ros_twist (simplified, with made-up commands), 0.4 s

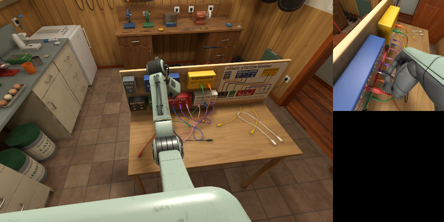R 122 742 261, -27 39 -88, 95 -5 -31, 0, tips 23 41 129, 25 67 131, 8 53 78, -13 50 70. Base. Head 83 48. Camera 39 79 847, 8 66 -74, 99 -12 0

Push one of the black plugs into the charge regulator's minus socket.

twist: {linear: {x: 0.001, y: 0.008, z: 0.001}, angular: {x: 0.00, y: 0.00, z: 0.00}}
gripper: {position: 0.000}
thumb: {thumb_x: 0.000, thumb_y: 0.000, thumb_z: 0.000}
index: {index_x: 0.000, index_y: 0.000, index_z: 0.000}
middle: {middle_x: 0.000, middle_y: 0.000, middle_z: 0.000}
ring: {ring_x: 0.000, ring_y: 0.000, ring_z: 0.000}
cmd_vel: {linear: {x: 0.000, y: 0.000}, angular: {z: 0.000}}
head: {pan: 0.00, tilt: 0.00}
